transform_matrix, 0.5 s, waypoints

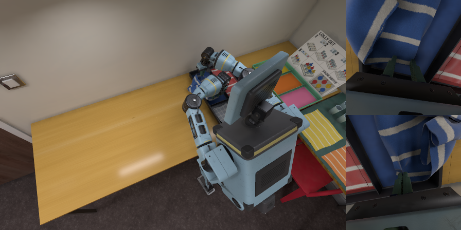R 701 -133 858, 0 0 -100, 9 100 0, 2. L 486 -115 842, 0 0 -100, -2 -100 0, 36. Base. Camera 13 561 1943, 39 -26 -89, -48 -87 4
right matrix: -0.996 0.089 -0.003 0.701 0.089 0.996 0.005 -0.133 0.004 0.004 -1.000 0.858; gripper: 0.002
left matrix: 1.000 -0.023 -0.001 0.486 -0.023 -1.000 0.002 -0.115 -0.001 -0.001 -1.000 0.842; gripper: 0.036
base: 0.000 0.000 0.000

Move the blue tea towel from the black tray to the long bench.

right matrix: -0.996 0.088 -0.003 0.701 0.088 0.996 0.004 -0.133 0.004 0.004 -1.000 0.858
left matrix: 1.000 -0.023 -0.001 0.486 -0.023 -1.000 0.001 -0.116 -0.001 -0.001 -1.000 0.838
